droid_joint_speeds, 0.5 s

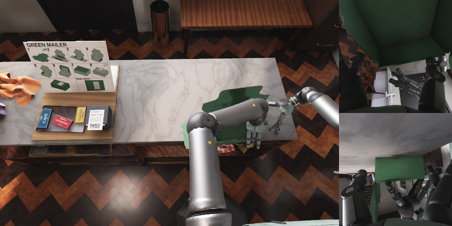R joints 70 23 -133 26 -1 83 -43, 606 -213 904, -26 77 -59, -95 -31 1, 125, tips 0 -71 145, 23 103 129, 0 71 147, -23 102 129. L joints 81 3 -107 74 -52 -1 -31, 535 -126 931, 5 -32 -95, 97 -19 12, 126, tips 0 76 145, 23 -102 129, 0 -74 147, -23 -102 129. Torso joints 867. Base. Camera 200 338 1940, 40 -2 -92, -4 -100 1

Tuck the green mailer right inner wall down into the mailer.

[0.14, 0.05, -0.03, 0.45, -0.03, -0.32, 0.02, 0.00, 0.000, 0.000, 0.000, 0.000, 0.000, 0.000, 0.000, 0.000, 0.000, 0.000, 0.000, 0.000, 0.00, 0.00, 0.00, 0.00, 0.00, 0.00, 0.00, 0.07, 0.000, 0.003, -0.002, 0.000, 0.000, 0.000, 0.000, 0.000, 0.000, 0.000, 0.000, 0.000, 0.000, 0.000, 0.000, 0.000]
